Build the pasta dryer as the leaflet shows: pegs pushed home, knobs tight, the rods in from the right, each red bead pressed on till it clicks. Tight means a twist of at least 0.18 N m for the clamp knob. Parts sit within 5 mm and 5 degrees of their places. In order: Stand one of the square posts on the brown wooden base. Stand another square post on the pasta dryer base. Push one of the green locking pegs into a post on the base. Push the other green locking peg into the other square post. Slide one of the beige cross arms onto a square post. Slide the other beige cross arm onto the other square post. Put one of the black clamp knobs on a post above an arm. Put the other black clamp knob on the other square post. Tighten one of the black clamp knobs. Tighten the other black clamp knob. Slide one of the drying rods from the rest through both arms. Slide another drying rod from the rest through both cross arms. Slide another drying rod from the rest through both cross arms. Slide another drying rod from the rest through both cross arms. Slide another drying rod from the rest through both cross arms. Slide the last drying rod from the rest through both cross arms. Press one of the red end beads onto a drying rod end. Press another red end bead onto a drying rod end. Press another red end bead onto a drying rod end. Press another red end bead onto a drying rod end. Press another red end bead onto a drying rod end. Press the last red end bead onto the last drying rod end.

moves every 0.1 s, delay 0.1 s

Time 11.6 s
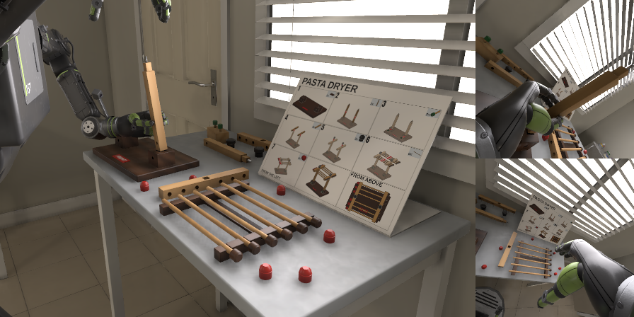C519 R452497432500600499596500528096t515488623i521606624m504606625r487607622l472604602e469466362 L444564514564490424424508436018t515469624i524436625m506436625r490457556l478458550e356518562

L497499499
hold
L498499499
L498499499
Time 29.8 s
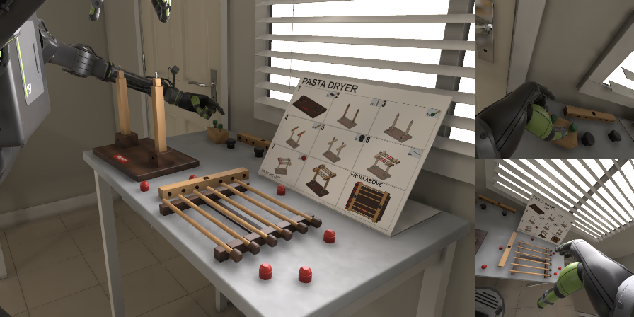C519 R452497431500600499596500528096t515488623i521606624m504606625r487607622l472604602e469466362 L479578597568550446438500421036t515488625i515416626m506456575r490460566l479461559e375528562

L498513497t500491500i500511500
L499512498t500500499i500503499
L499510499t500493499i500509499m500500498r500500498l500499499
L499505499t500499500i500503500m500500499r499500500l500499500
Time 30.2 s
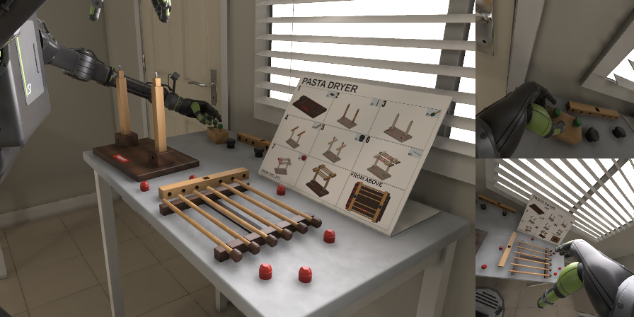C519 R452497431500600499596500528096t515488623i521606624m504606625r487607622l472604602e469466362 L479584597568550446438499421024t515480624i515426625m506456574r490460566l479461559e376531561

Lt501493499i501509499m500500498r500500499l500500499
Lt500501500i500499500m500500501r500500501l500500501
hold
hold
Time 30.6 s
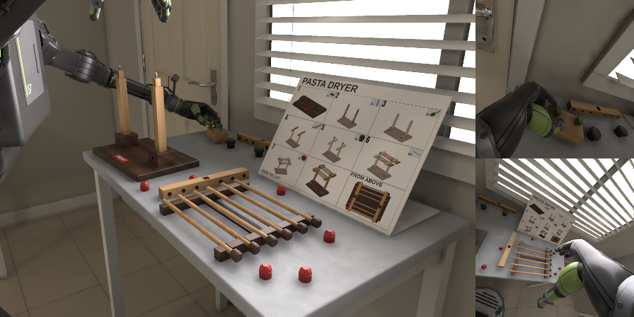C519 R452497431500600499596500528096t515488623i521606624m504606625r487607622l472604602e469466362 L479585597568550446438499421019t515477624i516429625m506456574r490460566l479461559e376532560

hold
Lt500495500i499505500
Lt500489500i500511500
Lt500489500i500511500
Li501508500
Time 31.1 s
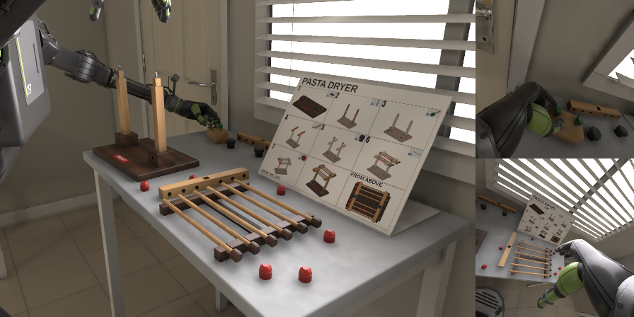C519 R452497431500600499596500528096t515488623i521606624m504606625r487607622l472604602e469466362 L479585597568550446438499421010t515471624i515435625m507456574r490460566l479461559e376532561

Lt500497499i500504499m500500499r500500499
Lt501491497i502509497m500500497r500500497l500500498
Lt502485494i503515494l501500497
Li502514495m500500497r500500497
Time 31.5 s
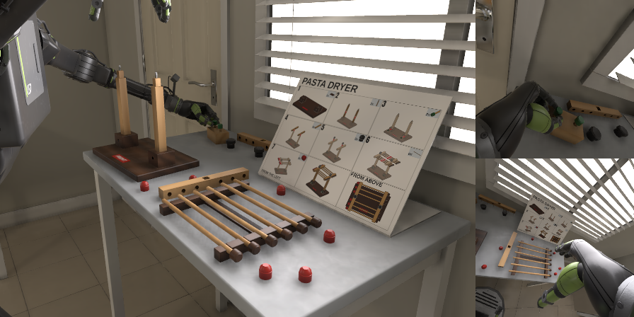C519 R452497431500600499596500528096t515488623i521606624m504606625r487607622l472604602e469466362 L479584597568550446438499421005t515468624i516439625m507456572r490460564l478461558e376532561

L499497498t501484495i502515495m500500497r500500497l501499498
L500492498m500500497r500500497l501500498
L500486499m500500497r500500497l500500498
L499484499500500500500m500500497r500500497l500500498
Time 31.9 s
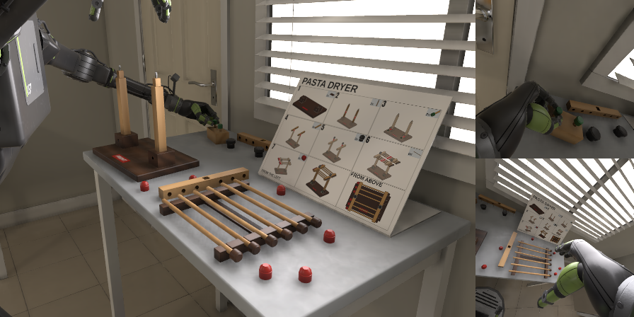C519 R452497432500600499596500528096t515488623i521606624m504606625r487607622l472604602e469466362 L479583597568550446438499421004t515467624i516440625m507456569r490460561l479460555e376530561

L498486499
L499491499t502485495m500500497r500499498l500499498
hold
hold
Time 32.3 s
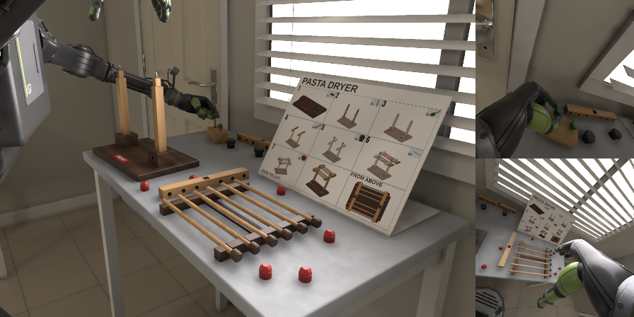C519 R452497431500600499596500528096t515488623i521606624m504606625r487607622l472604602e469466362 L479578597568550446439499421004t515467624i516440625m507456565r491460558l479460553e374528562

Lm500499498r499499499l500499499
L499497498
L499492498
L499485499r500498499
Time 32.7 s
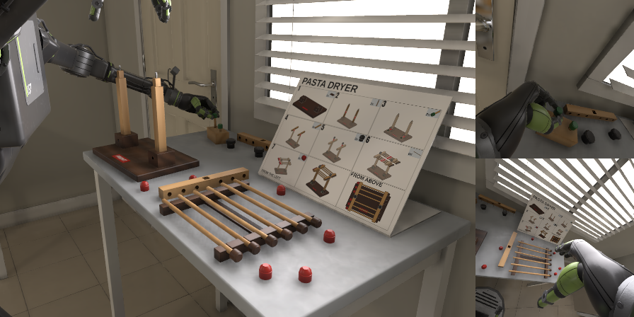C519 R452497432500600499596500528096t515488623i521606624m504606625r487607622l472604602e469466362 L479577597568550446439499421004t515467624i516440625m507455563r490459557l478458552e374527562

L500479498
L500475499
L500479500
L499485501501500499500
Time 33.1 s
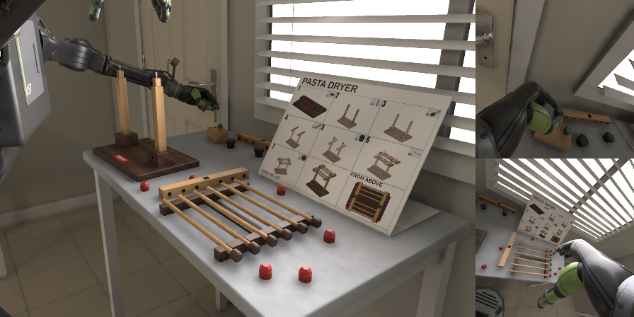C519 R452497431500600499596500528096t515488623i521606624m504606625r487607622l472604602e469466362 L479569597568550447439499421004t515467624i516440625m507455563r490457556l478458551e372522563

L500492500
hold
hold
hold
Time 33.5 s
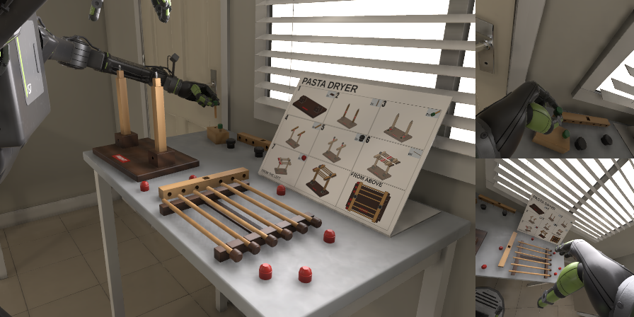C519 R452497432500600499596500528096t515488623i521606624m504606625r487607622l472604602e469466362 L479567598568550447439500421004t515467624i516440625m507455563r490457556l478458551e372522563

hold
B500500506
B501499515
B502499526
B503499537
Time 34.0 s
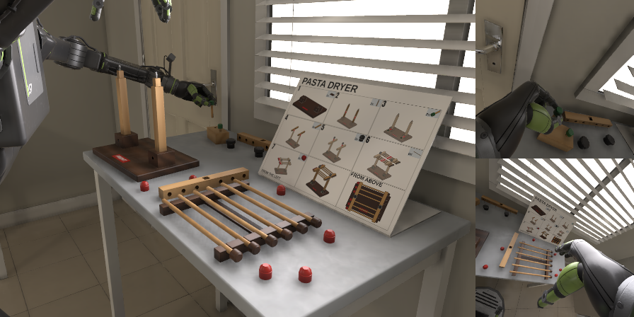C519 R452497434500600499595500532096t515488623i521606624m504606625r487607622l472604602e472466365 L472567601571550450442500419004t515467624i516440625m507455563r490457556l478458551e366522562

L499499499 B503498547
B503497555
B504497562
B505498569
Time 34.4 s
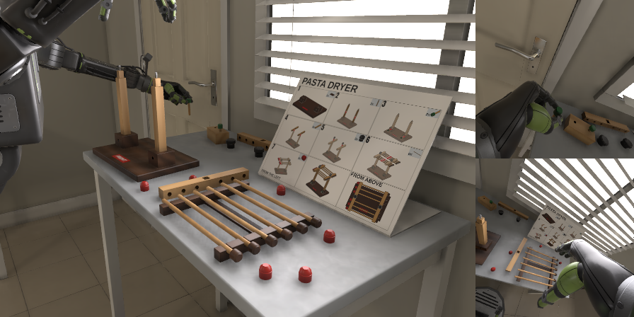C519 R452497446500600499588500547096t515488623i521606624m504606625r487607622l472604602e483466381 L445567614578550462456500410004t515467624i516440625m507455563r490457556l478458551e347522558

B505497573
B505497576
B505497579
B506497579
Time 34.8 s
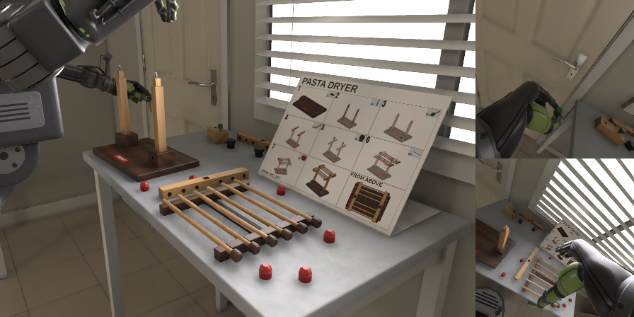C519 R449497462500600499575501566096t515488623i521606624m504606625r487607622l472604602e494466405 L404567624585550481478500403004t515467624i516440625m507455563r490457556l478458551e321522547

B505497578
B505497574
B505497569
B504497564
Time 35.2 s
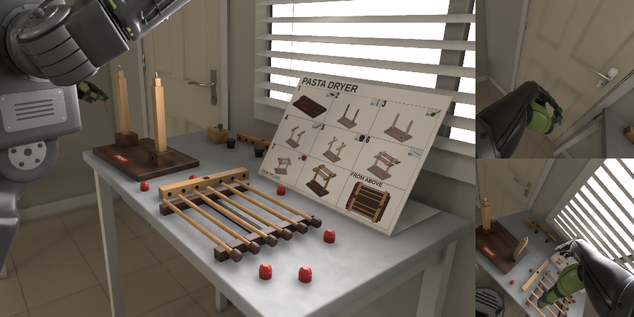C519 R443497476500600499558500581096t515488623i521606624m504606625r487607622l472604602e499466432 L361567623587550500500500400004t515467624i516440625m507455563r490457556l478458551e298522530

B504498556
B503498548
B503499539
B502499529
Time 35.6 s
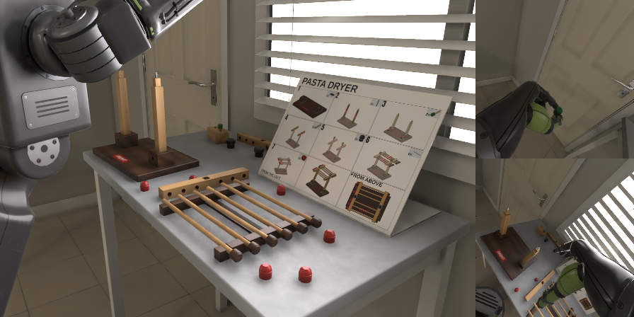C519 R437497485500600499546500589096t515488623i521606624m504606625r487607622l472604602e499466449 L334567618586550513515500401004t515467624i516440625m507455563r490457556l478458551e285522516

B501499518
hold
hold
hold
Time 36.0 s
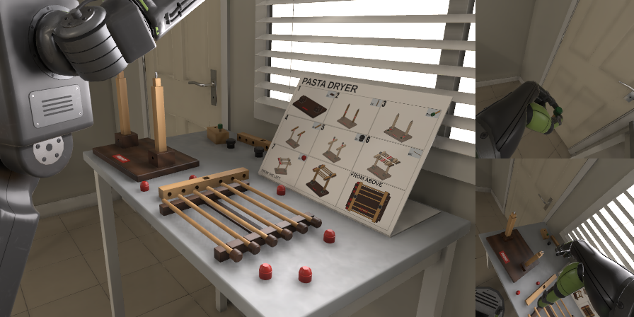C519 R435497486500600499543500590096t515488623i521606624m504606625r487607622l472604602e498466453 L329567616585550516518500402004t515467624i516440625m507455563r490457556l478458551e283522513

hold
hold
L506496492502504502500
L513493483503509504500t503485495l500500499
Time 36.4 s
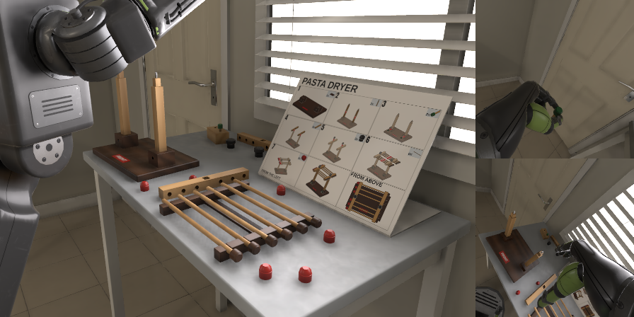C519 R435497486500600499543500590096t515488623i521606624m504606625r487607622l472604602e498466453 L330567616585550515516501401004t515467624i516440625m507455563r490457556l478458551e283521513

L521491474505515506500
L528488466507520508500
L532487461508523510500
L535486459508525510500
